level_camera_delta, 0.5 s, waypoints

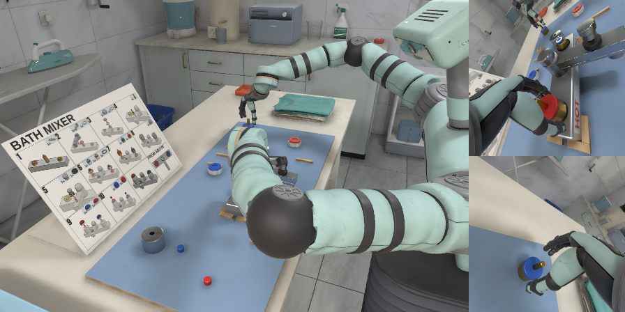R 38 519 1182, 0 100 0, -50 0 87, 61, tips 12 2 105, 20 76 106, 6 76 105. L 5 516 726, 1 100 -1, 28 -1 -96, 50, tips 13 -8 104, 20 -71 105, 5 -70 106. Base. Camera 587, -1 50 87, 100 3 0

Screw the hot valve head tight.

R500500500500500500501t500500500i500500500m500500500 L500500503500389501499t501500500i500500500 B500500500
